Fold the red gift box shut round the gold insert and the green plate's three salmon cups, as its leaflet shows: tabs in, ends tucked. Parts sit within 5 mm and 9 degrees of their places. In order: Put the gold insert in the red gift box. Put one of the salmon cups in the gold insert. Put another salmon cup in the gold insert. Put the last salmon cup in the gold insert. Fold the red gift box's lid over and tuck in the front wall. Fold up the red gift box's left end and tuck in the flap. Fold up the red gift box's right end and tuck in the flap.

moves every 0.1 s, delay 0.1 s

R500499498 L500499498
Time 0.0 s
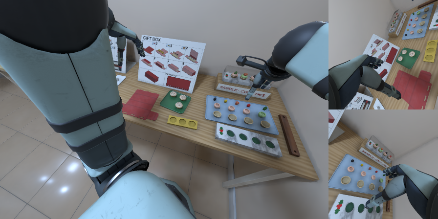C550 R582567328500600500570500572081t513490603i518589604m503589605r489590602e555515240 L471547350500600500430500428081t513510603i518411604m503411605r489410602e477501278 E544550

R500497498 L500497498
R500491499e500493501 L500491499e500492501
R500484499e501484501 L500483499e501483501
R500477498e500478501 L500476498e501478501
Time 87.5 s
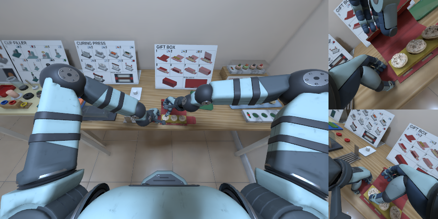C554 R502620342458590493490503599060t513503604i518575605m504576605r490575603e584547299 L490648339521598503496504400040t512487604i518435605m503434605r489434602e437547306 E500554

R502506541500502500500e491510508
R501513537e489514510
R501518528e489516510
R501520516e494515507
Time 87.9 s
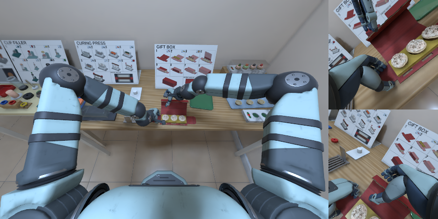C554 R503624356458590493492503600060t513503604i518575605m504576605r490575603e581550302 L490648339521598503496504400040t512487604i518435605m503434605r489434602e436547306 E500554

R501515503e499509503
R500506491e502503500
R499498484e503497498
R499493482e505494496
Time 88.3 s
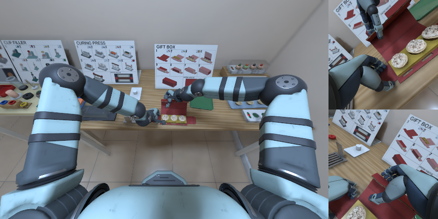C554 R503628355458590494492503600060t513503604i518575605m504576605r490577602e580553303 L490648339521598503496504400040t512487604i518435605m503434605r489434602e436547305 E500554

R499492480e505493496
R499493478r500499500e504493496
R499495477e504494496
R499497477r500499499e503496497
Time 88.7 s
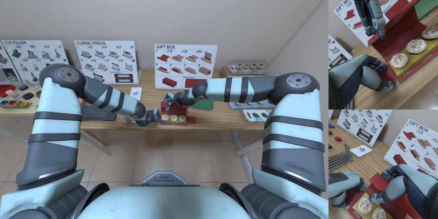C554 R503625346458590494492503600061t513503604i518575605m504576605r490577602e583550301 L490648339521598503496504400040t512487604i518435605m504434605r489434602e436547306 E500554

R499500478499498500500 Lm499489503
R499503478499497500500m499499500r499498500
R499503482499497500500
R499502491
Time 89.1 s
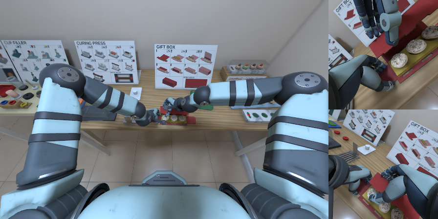C554 R502625337458590493489503599061t513503604i518575605m503576605r489577602e584549300 L490648339521598503496504400040t512487604i518435605m503434605r489434602e436547306 E500554

Rm500498500
Rm500499500
hold
R500502497m501500500
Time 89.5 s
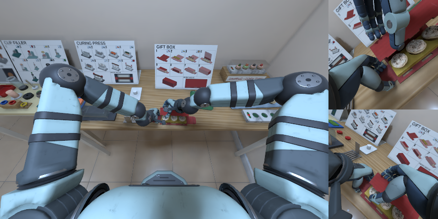C554 R502625337458590492489503599060t513503604i518575605m503576605r489576602e584549300 L490648339521598503496504400040t512487604i518435605m503434605r489434602e436547306 E500554

R500504491
R500506487 Lm500489503
R501507484500499500500
R501508483500498500500r500498501
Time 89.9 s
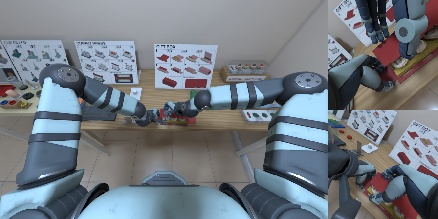C554 R502627333458590492488503599060t513503604i518575605m504576605r489577602e585549300 L490648339521598503496504400040t512487604i518435605m503434605r489434602e436547306 E500554

R501509483500496500500
R501508487r500497500
R500504493499498500500r500496500
hold
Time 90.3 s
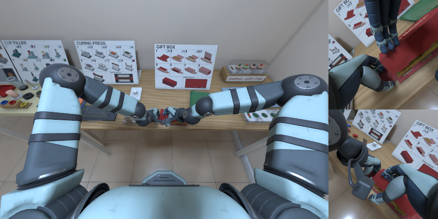C554 R502630326459591490484503599060t513503604i518575605m504576605r490576602e586551299 L490648339521598503496504400040t512487604i518435605m503434605r489434602e436547306 E500554

Lm500490504
hold
R500502499
R500505495500499500500
R499507493500498500500
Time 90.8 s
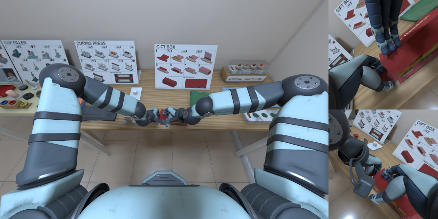C554 R502630326459590490483503599060t513503604i518575605m504576605r490575602e586551300 L490648339521598503496504400040t512487604i518435605m504434606r489434602e436547306 E500554

R499508494
R499506496r500499500 Lm499489503
hold
hold
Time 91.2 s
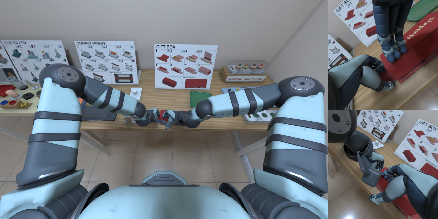C554 R502632324459591490482503598060t513503604i518575605m504576605r489574602e586553300 L490648339521598503496504400040t512487604i518435605m503434606r489434602e436547306 E500554

R500501500r500501500
hold
R500503500 L500509498
R499505500 Lm500489502
R499508500r500501500
R500509500e501510502
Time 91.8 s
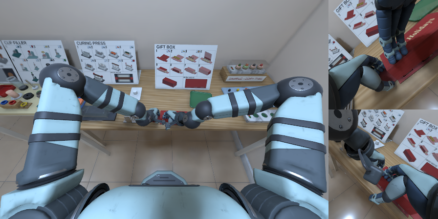C554 R502634324459591490482503598060t513503604i518575605m504576605r490575602e586554301 L490648339521598503496504400040t512487604i518435605m503434605r489434602e436547306 E500554

R500508500e501510502
Rr499503500
R500503500 Lm500490503
R500499500r498504501
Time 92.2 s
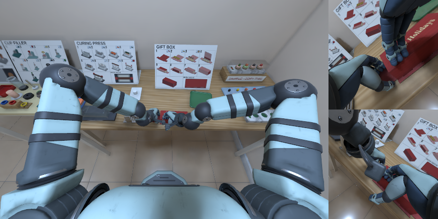C554 R502635324459591491482502598060t513503604i518575605m504576605r491574601e586556301 L490648339521598503496504400040t512487604i518435605m503433605r489434602e436548306 E500554

R500496500
R500493500
R500493500r499500500
Rr500499500
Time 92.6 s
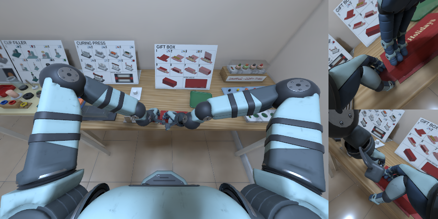C554 R502634323459591489482503598060t513503604i518575605m504576605r489578602e586554300 L490648339521598503496504400040t512487604i518435605m504434605r489434602e436547306 E500554

R500499500r501499500
Rr501499500
Lm499490504
R501495501t500497500i500504500m500503500r500503500 L500498498498502500500
R502487502500501499500t500493500i500507500m500507500r500506500 L498481498499505501500
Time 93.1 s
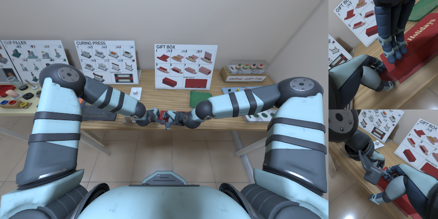C554 R502632323459590489482503598060t513503604i518575605m504576605r489577602e586553300 L490648339521598503495504400040t512487604i518435605m503434605r489434602e436547305 E500554

R506486505501503498500t500491500i500508500m500510500r500509500 L495470498502513502500
R512491508501505497500t500492500i500507500r500508500 L492469496506523503500m500505498
R518498511501507497500 L489475495509530504500m501509497
R521502515502508496500i500502500 L487480496510533505500m501508497e457498482
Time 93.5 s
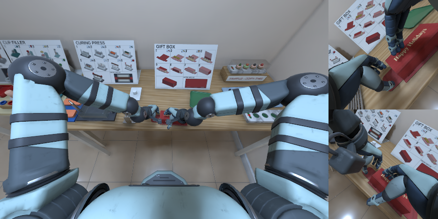C555 R505628325461591491486503599079t512493604i518585605m504585605r489585602e586549297 L488638337518598503477507403044t512487604i518435605m503426608r489434602e428540299 E500554

R522505517502508496500 L488483497510533506500e461503483
R522505517501508496500 L488484497510533506500e468501483
R521504516501508496500 L491487497508526504500
R520503515502508496500 L496493498504513502500
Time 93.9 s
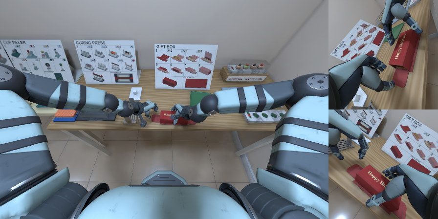C555 R515630332465594497498502600081t512492604i518586605m504586605r489587602e589548296 L483630336513599509434516426040t512487604i518435605m504434605r489434602e412539292 E500554

R516502511502507497500 L499498499
R508501506
R502500501500501499500 L500500499500500500500
hold
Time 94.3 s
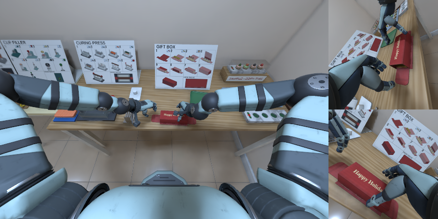C555 R521631338469595502507500600081t512492604i518586605m504586605r489587602e589548296 L482628336513599511426517435040t512487604i518435605m504434605r489434602e410538290 E500554

hold
hold
hold
R500499498
L500500499
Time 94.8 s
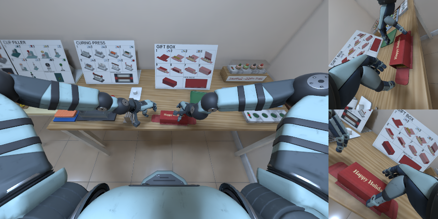C555 R521631337469595502507500600081t512492604i518586605m504586605r489587602e589548296 L482628336513598511426517435040t512487604i518435605m504434605r489434602e410538290 E500554

hold
L500500498
hold
hold
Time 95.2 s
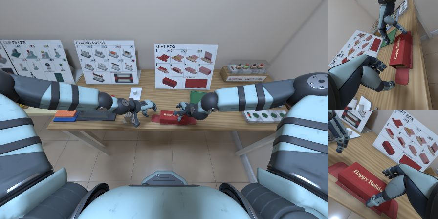C555 R521631337469595502507500600081t512492604i518586605m504586605r489587602e589548296 L482629336513598511426517435040t512487604i518435605m504434605r489434602e410539290 E500554

Lt500502500i499496501m500504498r500501500
Lt500509501i498488501m500515490r500512495
Lt500518500i496481500m501526476r501528480
Lt500520499i496482498m501524464r502529464
Lt500515498m502512471r502518463
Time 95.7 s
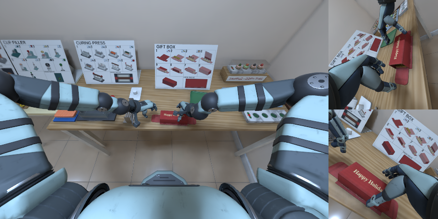C555 R521631337469595502507500600081t512492604i518586605m504586605r489587602e589548296 L482629336513598511426517435050t512500605i515418606m504456588r490456589e410539290 E500554

Li499495498m501504483r501506477
Lm500501493
Lr500500495
hold
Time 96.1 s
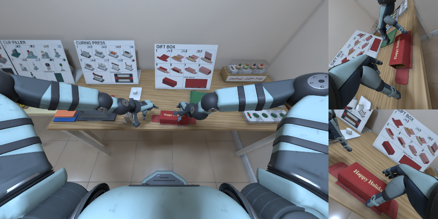C555 R521631337469595502507500600081t512492604i518586605m504586605r489587602e589548296 L482629336513598511426517435059t512510603i513413605m505463564r492467559e410539290 E500554

hold
Li500497499
hold
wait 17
R499508499
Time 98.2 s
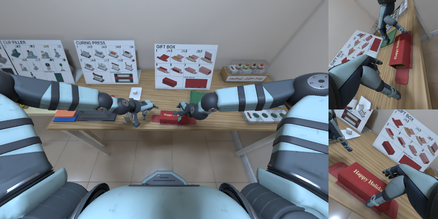C555 R521631337469595502507500600081t512492604i518586605m504586605r489587602e589548296 L482629336513598511426517435060t512511603i513412604m505464563r491467556e410539290 E500554

R498517500500501500500e498515507
R499521500
R500520499
R501520499
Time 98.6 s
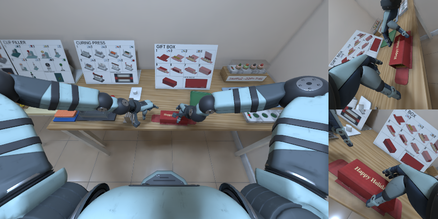C555 R521638337469595502508500600081t512492604i518586605m504586605r489587602e588554298 L482629336513598511426517435060t512511603i513412604m505464563r491467556e410538290 E500554

R501519499
R501512499
hold
hold
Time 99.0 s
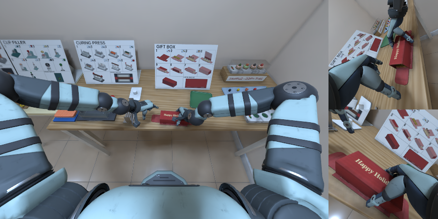C555 R521644337469595502508500600081t512492604i518586605m504586605r489587602e588557299 L482629336513598511426517435060t512511603i513412604m505464563r491467556e410538290 E500554

hold
hold
R500500499t500504500i500502499m500497500r500499500 L501499501501505499500t501493501i500503501
Rt500508500m500494500r500495500 L502499502501510497500t501490501i500506501
Rt500510500m500491500r500492500 L502500502501512496500t500488501i499509501
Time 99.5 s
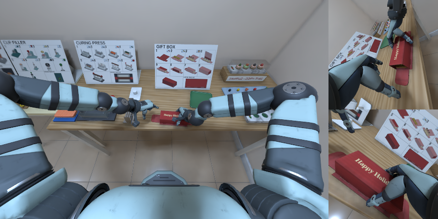C555 R521644338469595502508500600076t513496604i518585605m504583605r489586602e588557299 L482629337516598511422519440053t513505604i513415605m505464563r491467556e408540290 E500554

Rt500511500m500490500r500490500 L502500501501513496500t500489500i500509500
Rt500501500m500489500r500489500 L503500501501513497500t500489500i500506499
Rm500489500r500489500 L503499502502513497500t500489500i500504498
Rt501518500i500493502m500498500r500501500 L503500502502512496500t500488500i500505499
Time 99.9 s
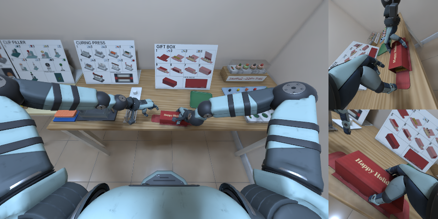C555 R521644337469595502508500600067t513499604i518585606m504573605r489573603e588557299 L484629338522597509413524457034t513491604i513426606m505464563r491467556e407543291 E500554

Rt502537495i499484502m500496499 L502500501501512496500t500490500i500507500
Rt503549488i499477502m500492498 L502500501501513497500t500496500i500510500
R500498499t502545489m500487498r500495500 L503499502501513497500t500498500i500510500
R500491500t503545488i500480501m500484498 L503500502501512496500t500498500i500505500
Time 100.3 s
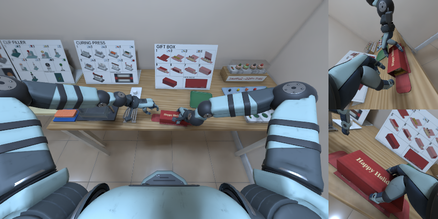C555 R521644337469595502508500600060t513505605i517579607m504576605r489576603e588557299 L485629339529596506408529474020t513483604i513436605m505464563r491467556e408547293 E500554

R501484500 L503500502501512496500t500501500i500501500
R508486500501499500500 L503499501502512497500t501491498i501510498m500500499r500500499
R516493501500497500500 L503499501502513497500t500499500i500502500m500499500
R521498502500496500500 L503500501501513497500t500495499i500505499
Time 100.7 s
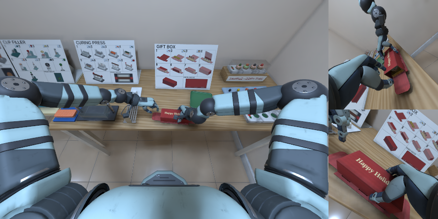C555 R523640338470595502507500600059t513504605i517577607m503575605r489575603e590554297 L486629339534594503407534489013t513479604i513442605m505464562r491466555e409549295 E500554

R520498504500497501500 L503500502501511497500t499503501i499497501
R513499502500498501500 L504505501501507498500
L504509499500503499500
L503511498
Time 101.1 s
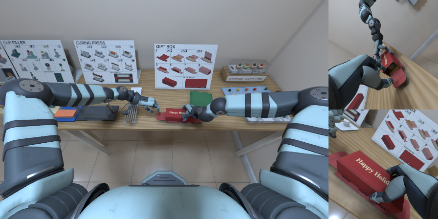C555 R529639339469595501502500600059t513504605i518577607m503575605r489575603e598555292 L487631340537593499407537503016t513481605i513440606m505463562r491467555e412554298 E500554

L502511498m500501500
L503511498
L503510499
Rt502545487i499483501r501495500 L502506499
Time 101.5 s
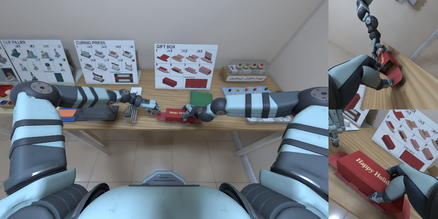C555 R529639339469595501502500600059t513504605i518577607m503575605r489575603e598555292 L489636340537593499407537502017t513481605i513440606m505464562r491467555e414557300 E500554

L501502499
hold
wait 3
L499499499
hold
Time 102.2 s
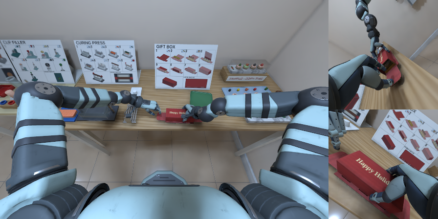C555 R529640339469595501502500600060t512504605i517578607m503575605r489575603e598555292 L489636340537593499407537502017t513481605i513440606m505464562r491467555e414558300 E500554

hold
L500499499
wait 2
L502507500500501500500
L503514502500503500500
L504517503500503500500
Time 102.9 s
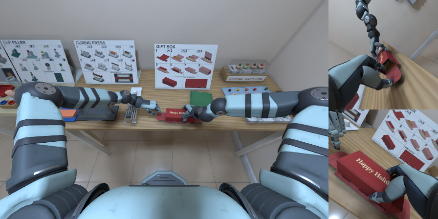C555 R529639339469595501502500600060t512504605i517578607m503575605r489575603e598555292 L489637340537593498407537503017t513481605i513440606m505464562r491467555e414559301 E500554

L503516502500502500500
L502514500
L501511498
L500506498
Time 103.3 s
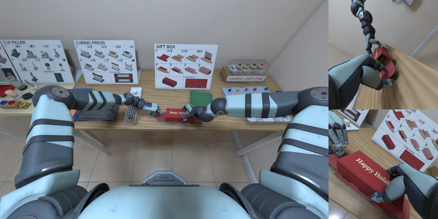C555 R529640339469595501502500600059t512504605i517578607m503575605r489575603e598555292 L490645341537593497407537506017t513481605i513440606m505464562r491467555e417564303 E500554

L500502499
hold
hold
L502500499t500497500i500503500
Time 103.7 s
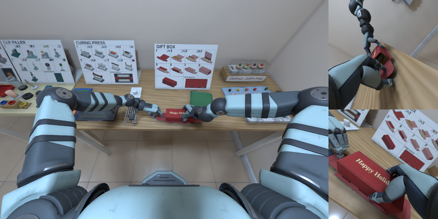C555 R529640339469595501502500600060t512504605i517578607m503575605r489575602e598555292 L491646341537593497407537506017t513481605i513440606m505464562r491467555e418566304 E500554

L504500499t500494500i500506500
L505500499i500506500
L505499499t500497500i500506500
R499500499 Lt501484495i502515495m500500499
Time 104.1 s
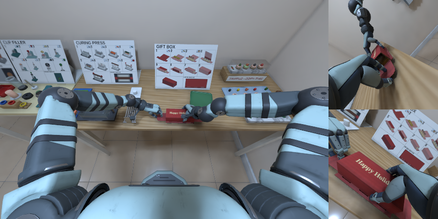C555 R529640339469595501503500600060t512505605i517578607m503575605r489575602e598555292 L492646341537593497407537505012t513479605i513445606m505464562r491467555e419566304 E500554

R499502499 L503500499501501501500t503469488i505527487m500500497r500500498
R498503498 L504499499501501507500t504464483i506529483
R498504498 L505496498501500513500t503470485i504520488m500500497r500500497
R498504498 L504497498501500511500i504518489m500500497
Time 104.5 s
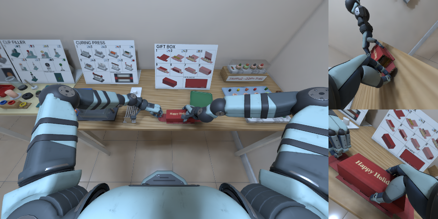C555 R530641339469595501503500600060t510505604i517578607m502575605r489575602e598556292 L493646341528596498404528506000t514469602i515459601m505464559r491466553e423561305 E500554

R499504498i500483501m502484498r499495500 L503498498501500507500t502476488i503517490r500500498
R498504499e501508502 L504497498501500514500t502479490i503515492m500500497r500500498e520482502
R497505499 L505495498501501523500t501483493i502512494r500500498e535471502
R499504499 L505494499501501519500t501488495i501507497m500500497r500500498e531477501
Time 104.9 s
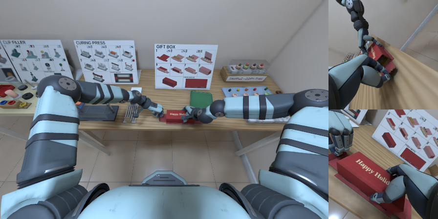C555 R530643339469595501503500600059t510504604i517578607m503575605r489575602e599558292 L493646341512599499401512506000t514469603i515459601m505464556r491466551e427556305 E500554

R499503499 L503496499501500509500t500493498i500502499r500499498
R498502499 L500500499501500504500t500497499i499499500r500499498
L497504499501500504500t500499500i500497501m500499499
L498508499500500505500t499500500i499496502r500499499
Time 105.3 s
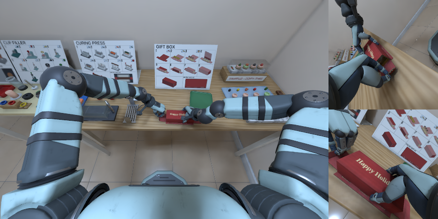C555 R530644339468595501503500600059t511504604i517578607m503575605r489575603e598559293 L493645341498600500400498507000t513470603i514457602m505464554r491466548e435549305 E500554

L499509499500500506500t500498500i500499501
L500506499t500493498i500502499r500499500
L499502499t501491498i501504499r500499500
L493500499500500496500i500502500
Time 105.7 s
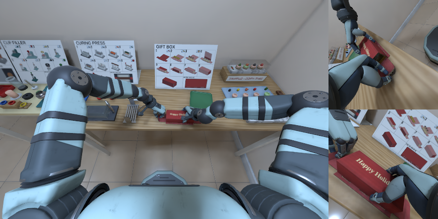C555 R529644339468595500503500600059t511504604i517578607m503575605r489575603e598559293 L492648341492600500401492507001t513472604i514456603m505463553r491464548e438550306 E500554

L489499499500500491500t500492498i500502500m500499499r500499499
Rt505545487 L490500499t500495498
Lt500499499i500502499m500500501r500501500
L498500499500500500500t499500500i500502499m500501502r500501502
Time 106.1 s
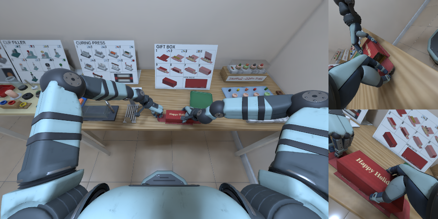C555 R529644339468595500502501600059t513505605i517578607m504575605r489575603e599559293 L491648341500600500400500507001t513470603i513452605m505462553r491464547e433551305 E500554

Lt500500501i500502500m500501503r500501503
Lt500500501i500501500m500501503r500501503
Lt500499500m500500503
L499500499r500501502
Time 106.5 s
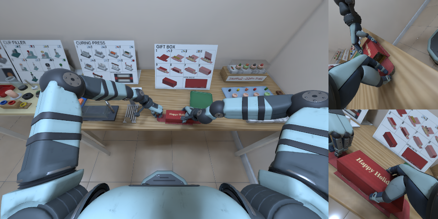C555 R529644339468595500502501600059t513505605i518578607m504575605r489575603e598559293 L490648341500600500400500507001t512471604i513452605m505463557r491465550e433551305 E500554

Li500500499m500500502r500500502
Rt502545487r500495500 Lt500501500i500499500m500500502r500500502
L498500499499500494500r500500502
L496500499499500487500m500500502
L495500499499500483500t500501500i499498500m500500503r500501503
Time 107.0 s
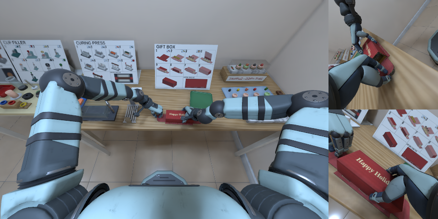C555 R529644339468595500502501600059t513505605i518578607m504575605r489575603e598559293 L490648341506600499400506507002t512472604i513450605m505463559r491466553e428554305 E500554

L496501500499500483500
L498500500499500488500i500499500
L500501499500500494500m500500501
L503501499
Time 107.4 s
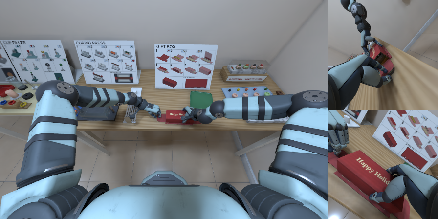C555 R530644339469595500502501600059t513505605i517578607m504575605r489575603e599559293 L489648341525597498403525506003t513472604i513449605m505463562r491467555e422561305 E500554

L505501499
L506501498t500501501
Rt501544487r501495500 L506501498
L506500498
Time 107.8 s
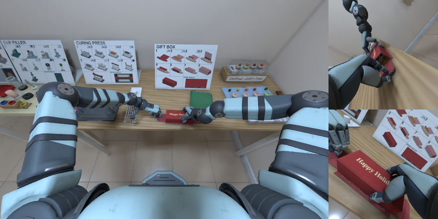C555 R530644339469595500502500600059t513505605i517578607m504575605r489575603e599559293 L491648342526596498404526506005t512473605i513449605m505463562r491467555e422561305 E500554

L506500498
L506499498
L507499498t500495499
L506499498
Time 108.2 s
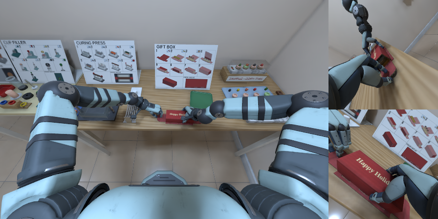C555 R530644339469595500503501600060t513504604i517578607m504575605r489575603e599559293 L492647341526597498404526506009t512477606i513449605m505463562r491467555e423561305 E500554

Lt501492498
L502499499t501493498
hold
hold
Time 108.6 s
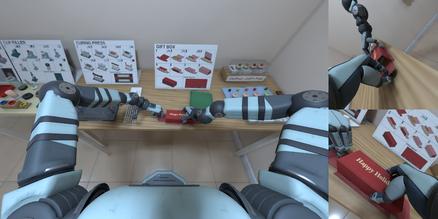C555 R530644339468595500503501600060t513504604i517578607m504575605r489575603e598559293 L493647341526597498404526506004t513473604i513449605m505463562r491467555e423561305 E500554

Lt500496499
hold
hold
L497500499
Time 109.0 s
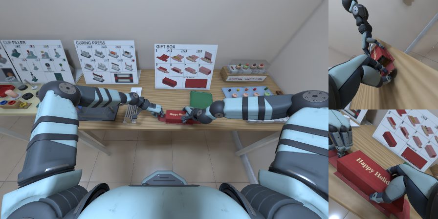C555 R530644339469595500503501600059t513504604i517578607m504575605r489575603e598559293 L493647341526597498404526506004t513472604i513449605m505463562r491467555e423561305 E500554

L493501499
L491500500
L491498500t500499500
L493496500
